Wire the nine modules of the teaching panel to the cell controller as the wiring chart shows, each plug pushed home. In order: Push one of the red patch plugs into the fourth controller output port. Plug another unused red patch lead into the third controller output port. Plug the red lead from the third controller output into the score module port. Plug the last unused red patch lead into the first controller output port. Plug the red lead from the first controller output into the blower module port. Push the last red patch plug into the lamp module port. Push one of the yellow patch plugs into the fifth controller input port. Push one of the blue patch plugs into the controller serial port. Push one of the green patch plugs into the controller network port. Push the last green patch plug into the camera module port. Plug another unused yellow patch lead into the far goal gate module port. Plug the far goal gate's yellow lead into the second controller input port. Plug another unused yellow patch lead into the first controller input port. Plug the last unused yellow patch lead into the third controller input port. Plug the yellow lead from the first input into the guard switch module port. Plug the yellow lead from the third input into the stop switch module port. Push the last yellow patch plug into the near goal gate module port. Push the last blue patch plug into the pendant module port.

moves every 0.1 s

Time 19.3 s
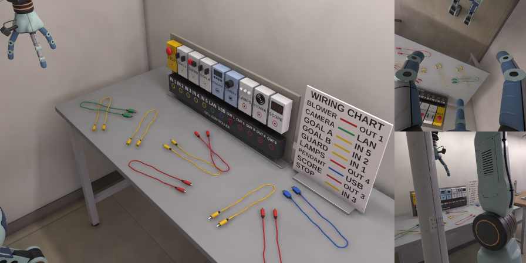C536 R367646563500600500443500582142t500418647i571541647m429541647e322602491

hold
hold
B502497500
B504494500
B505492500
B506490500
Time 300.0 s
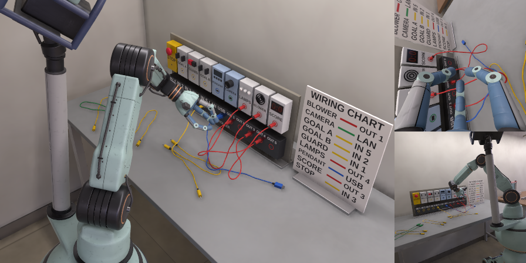C536 R514707551577559475444581519022t500481647i516509646m483510646e459621496

B494530500
B493531501
B493532501
B493534500
B492536500
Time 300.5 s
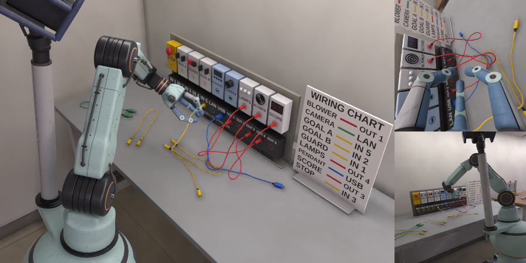C536 R500707564577559475444581519022t500481647i516509646m483510646e446621508

B492536500
B492537500
B492538500
B492539500
B492538500
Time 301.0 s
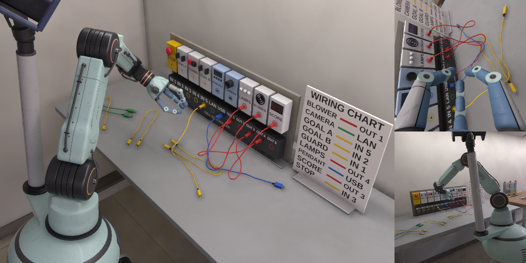C536 R485707579577559475445581519022t500481647i516509646m483510646e430621523

B492539500
B492540500
R499500501 B491540500
B491540500
B491540501
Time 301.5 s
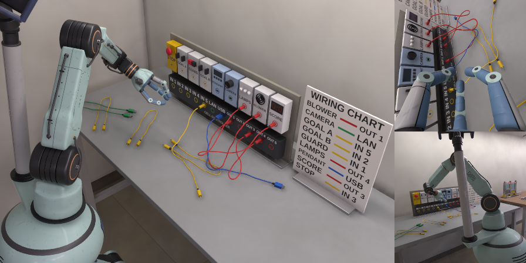C536 R469707594577559475445581519022t500481647i516509646m483510646e414621538

B492540501
B492540500
B492540500
B491539500
B492537500
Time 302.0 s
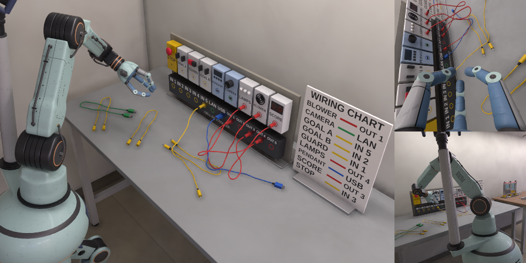C536 R452707610577559475444581519022t500481647i516509646m483510646e398621554

B492537500
B492536500
B492536500
B493535500
B493533500
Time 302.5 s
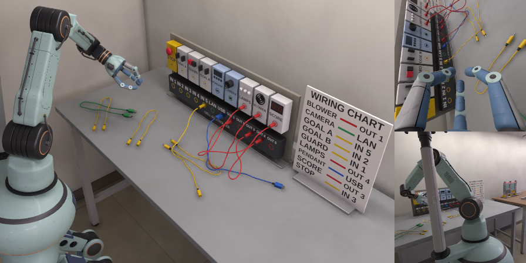C536 R438707624577559475445581519022t500481647i516509646m483510646e383621568

B493532500
B493531500
B494529500
B494528501
B495526501
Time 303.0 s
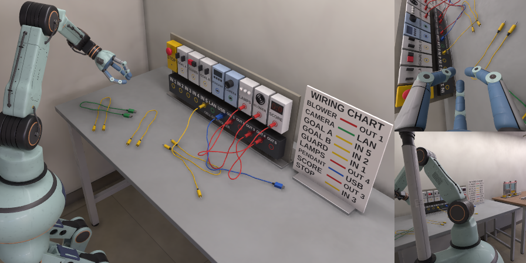C536 R425707636577559475444581519022t500481647i516509646m483510646e371621579

B495525500
B495522500
B495521500
B496519500
B497517500
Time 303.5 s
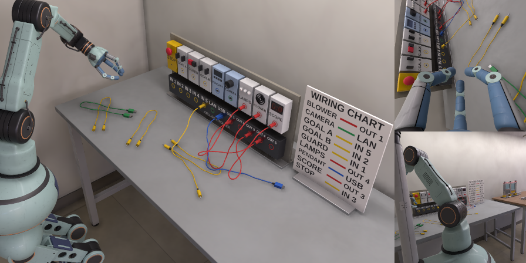C536 R416707644577559475444581519022t500481647i516509646m483510646e362621588

B497515500
B497513500
B497511500
B498509500
B499506500
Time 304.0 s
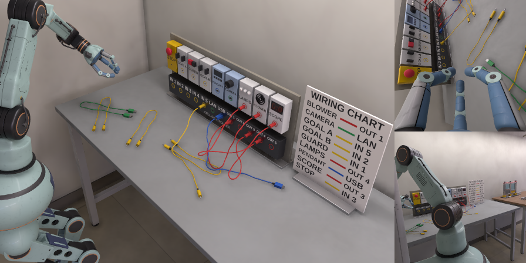C536 R411707649577559475444581519022t500481647i516509646m483510646e357621593

B499504500
hold
hold
hold
hold
